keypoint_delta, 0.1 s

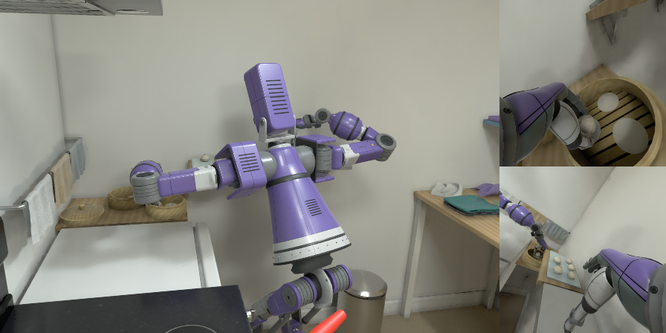R 150 430 1830, -46 88 8, -87 -47 16, 96, tips 15 -12 123, 21 106 124, 4 106 125, -13 107 122. L -393 688 1676, -1 100 5, 23 5 -97, 33, tips 15 -14 124, 24 -62 125, 7 -62 125, -10 -42 59. Base. Camera 724, 1 29 96, 100 -2 0

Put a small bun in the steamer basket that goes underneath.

R500500500 L500504501497499515503501485t500495500i500502499m500503499r500500500 B500500500
